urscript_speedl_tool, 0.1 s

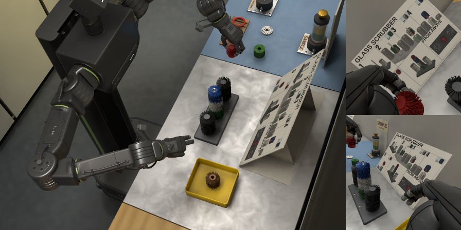R -164 1324 718, -6 87 50, 99 -1 13, 74, tips 12 -4 105, 20 82 106, 5 83 106, -8 34 55, -18 33 50. L 44 1326 1089, 0 100 0, -80 0 61, 34, tips 11 -14 104, 19 -61 105, 5 -61 105, -9 -36 47, -18 -35 42. Base. Camera 1555, -11 84 53, 99 13 0

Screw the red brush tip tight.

speedl(in_tool([0.000, 0.000, 0.000, 0.00, 0.00, 0.00]), a=5) # right
rq_move(21) # right
set_thumb([0.000, 0.000, 0.000]) # right
set_index([0.000, 0.000, 0.000]) # right
set_middle([0.000, 0.000, 0.000]) # right
set_ring([0.000, 0.000, 0.000]) # right
set_little([0.000, 0.000, 0.000]) # right
speedl(in_tool([0.102, -0.013, -0.045, 0.03, 0.01, -0.61]), a=5) # left
rq_move(194) # left
set_thumb([0.000, 0.000, 0.000]) # left
set_index([0.000, 0.000, 0.000]) # left
set_middle([0.000, 0.000, 0.000]) # left
set_ring([0.000, 0.000, 0.000]) # left
set_little([0.000, 0.000, 0.000]) # left
set_base([0.000, 0.000, 0.00])
